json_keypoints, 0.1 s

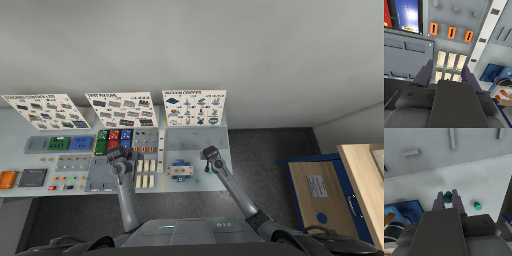R 298 -105 64, 0 0 -100, 0 -100 0, 22. L 299 349 155, 0 0 -100, 0 -100 0, 71. Base. Camera 212 -2 980, 31 -1 -95, -3 -100 0
{"right": {"points": [298.1, -105.1, 184.2, 298.3, -84.1, 64.2, 298.3, -125.8, 64.2]}, "left": {"points": [298.5, 349.1, 275.0, 298.8, 303.5, 155.2, 298.8, 394.1, 154.9]}, "base": [0.0, 0.0, 0.000]}

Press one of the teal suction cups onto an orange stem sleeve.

{"right": {"points": [284.4, -83.3, 222.3, 284.4, -67.1, 102.3, 284.4, -99.4, 102.3]}, "left": {"points": [298.3, 349.1, 274.8, 298.6, 303.5, 154.9, 298.5, 394.2, 154.7]}, "base": [0.1, -0.1, 0.000]}
